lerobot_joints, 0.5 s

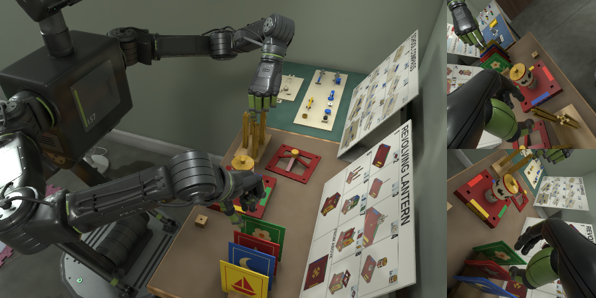R joints 92 42 -74 72 111 -73 -67, 592 -193 958, 32 1 -95, 0 100 1, 27, tips 15 25 125, 23 67 126, 6 67 125, -10 40 66, -21 39 59. L joints 81 36 -53 80 104 -94 -44, 508 147 967, 0 -1 -100, 0 100 -1, 20, tips 15 -22 124, 15 -71 126, 6 -43 74, -10 -40 66, -21 -39 59. Torso joints 293. Base. Camera 747 -643 1540, -30 70 -65, 92 38 -2
{"right_j1.pos": 92.0, "right_j2.pos": 42.5, "right_j3.pos": -74.2, "right_j4.pos": 72.4, "right_j5.pos": 110.8, "right_j6.pos": -73.4, "right_j7.pos": -66.5, "right_grip.pos": 28, "right_thumb_x.pos": 15.2, "right_thumb_y.pos": 25.1, "right_thumb_z.pos": 124.5, "right_index_x.pos": 23.5, "right_index_y.pos": 67.3, "right_index_z.pos": 125.6, "right_middle_x.pos": 6.3, "right_middle_y.pos": 66.8, "right_middle_z.pos": 125.3, "right_ring_x.pos": -9.9, "right_ring_y.pos": 40.1, "right_ring_z.pos": 66.4, "right_little_x.pos": -21.5, "right_little_y.pos": 38.7, "right_little_z.pos": 59.2, "left_j1.pos": 80.9, "left_j2.pos": 36.1, "left_j3.pos": -52.5, "left_j4.pos": 79.8, "left_j5.pos": 104.2, "left_j6.pos": -94.1, "left_j7.pos": -43.8, "left_grip.pos": 20, "left_thumb_x.pos": 15.2, "left_thumb_y.pos": -22.4, "left_thumb_z.pos": 124.1, "left_index_x.pos": 15.0, "left_index_y.pos": -70.9, "left_index_z.pos": 125.7, "left_middle_x.pos": 6.4, "left_middle_y.pos": -43.1, "left_middle_z.pos": 74.1, "left_ring_x.pos": -9.6, "left_ring_y.pos": -39.8, "left_ring_z.pos": 65.6, "left_little_x.pos": -21.4, "left_little_y.pos": -39.2, "left_little_z.pos": 59.4, "t1.pos": 293.4, "forward.pos": 0.0, "left.pos": 0.0, "turn_left.pos": 0.0}

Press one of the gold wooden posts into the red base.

{"right_j1.pos": 91.6, "right_j2.pos": 41.1, "right_j3.pos": -73.4, "right_j4.pos": 61.4, "right_j5.pos": 112.2, "right_j6.pos": -77.9, "right_j7.pos": -75.5, "right_grip.pos": 13, "right_thumb_x.pos": 15.4, "right_thumb_y.pos": 35.5, "right_thumb_z.pos": 122.5, "right_index_x.pos": 23.5, "right_index_y.pos": 58.9, "right_index_z.pos": 124.6, "right_middle_x.pos": 6.3, "right_middle_y.pos": 59.5, "right_middle_z.pos": 124.4, "right_ring_x.pos": -9.9, "right_ring_y.pos": 40.1, "right_ring_z.pos": 64.4, "right_little_x.pos": -21.5, "right_little_y.pos": 39.7, "right_little_z.pos": 58.2, "left_j1.pos": 80.9, "left_j2.pos": 36.2, "left_j3.pos": -52.5, "left_j4.pos": 79.9, "left_j5.pos": 104.2, "left_j6.pos": -94.0, "left_j7.pos": -43.8, "left_grip.pos": 21, "left_thumb_x.pos": 14.9, "left_thumb_y.pos": -22.4, "left_thumb_z.pos": 124.4, "left_index_x.pos": 14.6, "left_index_y.pos": -71.3, "left_index_z.pos": 126.0, "left_middle_x.pos": 6.3, "left_middle_y.pos": -43.5, "left_middle_z.pos": 74.0, "left_ring_x.pos": -9.7, "left_ring_y.pos": -39.8, "left_ring_z.pos": 65.9, "left_little_x.pos": -21.1, "left_little_y.pos": -39.2, "left_little_z.pos": 59.7, "t1.pos": 294.4, "forward.pos": 0.1, "left.pos": 0.1, "turn_left.pos": 0.0}
